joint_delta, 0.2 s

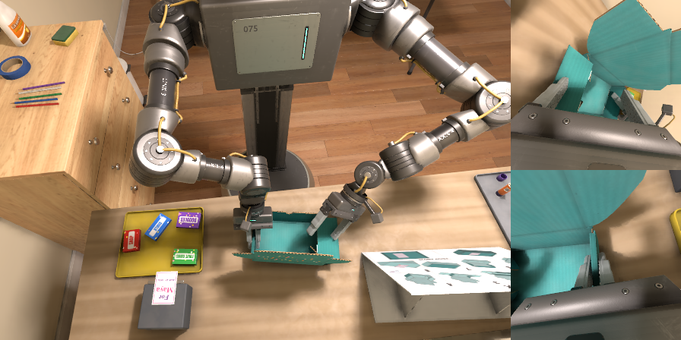R joints 84 9 -118 103 -68 -44 6, 540 -106 879, 54 -5 -84, -4 -100 3, 12. L joints 79 40 -109 113 -17 -28 -28, 547 95 950, 49 -57 -66, 1 -75 66, 97. Torso joints 805. Base. Camera 793 -97 1775, -49 2 -87, 9 100 -3

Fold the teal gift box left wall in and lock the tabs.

R499509502508532492465492 L482491502442532573452479
